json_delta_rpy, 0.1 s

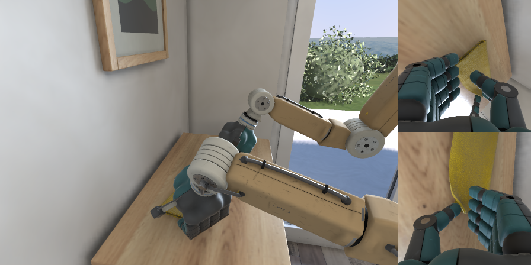R 583 -219 1008, 45 10 -89, 89 -15 43, 15, tips 0 -22 181, 43 19 184, 14 19 184, -14 19 184, -43 19 184. L 627 -11 1011, 28 -53 -80, 64 -52 57, 23, tips 0 26 180, 43 -23 184, 14 -23 184, -14 -23 184, -43 -23 184. Camera 506 472 1423, 19 -91 -38, -98 -20 0

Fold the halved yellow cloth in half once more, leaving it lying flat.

{"right": {"position": {"x": 0.1, "y": 3.3, "z": 17.3}, "rotation": {"roll": 0.0, "pitch": 1.8, "yaw": 3.3}, "grip": 0.16, "index": {"index_x": 0.0, "index_y": 1.1, "index_z": 0.0}, "middle": {"middle_x": 0.0, "middle_y": 1.1, "middle_z": 0.0}, "ring": {"ring_x": 0.0, "ring_y": 1.1, "ring_z": 0.0}, "little": {"little_x": 0.0, "little_y": 1.1, "little_z": 0.0}}, "left": {"position": {"x": -9.8, "y": 4.4, "z": 13.3}, "rotation": {"roll": -2.5, "pitch": 0.5, "yaw": 1.0}, "grip": 0.19, "thumb": {"thumb_x": 0.0, "thumb_y": 1.6, "thumb_z": 0.1}, "index": {"index_x": 0.0, "index_y": -1.7, "index_z": 0.1}, "middle": {"middle_x": 0.0, "middle_y": -1.7, "middle_z": 0.1}, "ring": {"ring_x": 0.0, "ring_y": -1.7, "ring_z": 0.1}, "little": {"little_x": 0.0, "little_y": -1.7, "little_z": 0.1}}}
